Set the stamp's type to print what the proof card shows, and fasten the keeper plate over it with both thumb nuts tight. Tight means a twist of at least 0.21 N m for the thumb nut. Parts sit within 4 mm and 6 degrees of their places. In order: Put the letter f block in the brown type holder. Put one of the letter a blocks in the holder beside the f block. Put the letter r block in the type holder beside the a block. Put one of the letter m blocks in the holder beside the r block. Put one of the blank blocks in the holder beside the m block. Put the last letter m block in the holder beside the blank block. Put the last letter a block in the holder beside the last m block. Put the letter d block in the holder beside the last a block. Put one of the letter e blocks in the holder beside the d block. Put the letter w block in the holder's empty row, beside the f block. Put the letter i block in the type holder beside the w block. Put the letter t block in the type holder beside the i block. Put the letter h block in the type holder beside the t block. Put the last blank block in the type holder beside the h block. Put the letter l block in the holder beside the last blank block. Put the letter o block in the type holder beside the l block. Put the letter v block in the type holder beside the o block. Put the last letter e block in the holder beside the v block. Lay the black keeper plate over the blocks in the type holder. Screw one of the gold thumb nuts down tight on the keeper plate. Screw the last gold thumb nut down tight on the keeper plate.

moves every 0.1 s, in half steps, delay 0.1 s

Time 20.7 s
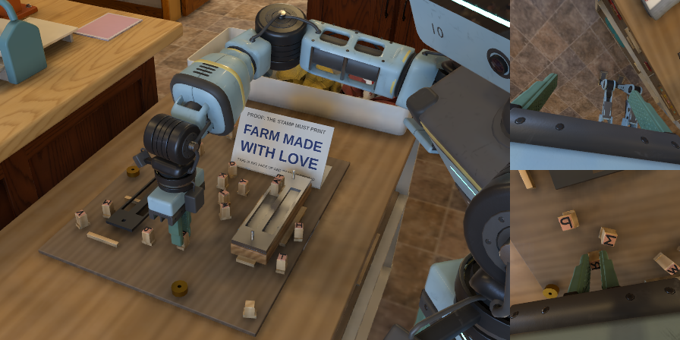C536 R470678437500600500543500590015e515605498 L543605308500600500477500597110e597586266

hold
R500486500500500500494
R501466502500498500500
R511434505500488500500
R525412514502474501500
R553428531501444502500
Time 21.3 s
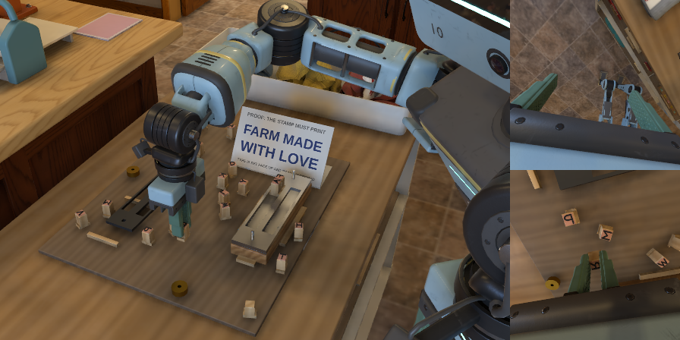C536 R471671438500600500539500592015e516602499 L543605308500600500477500597110e597586266

R577460548503414503500e546484570
R591484559504398501500e554500579
R599496561504392499500e559512580
R601502559506390500500e566516580
R600506557506392502500e568526573
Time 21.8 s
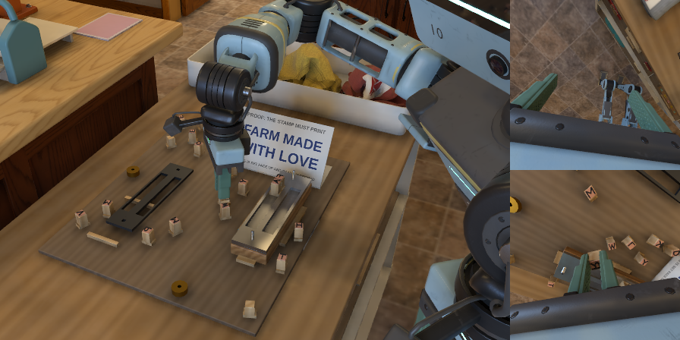C536 R494660452496600501454497589015e533600522 L543605308500600500477500597110e596586266

R586526549506408500500e559530560
R566544538506428500500
R537546522502458499500
R513534506501482498500
R502518501
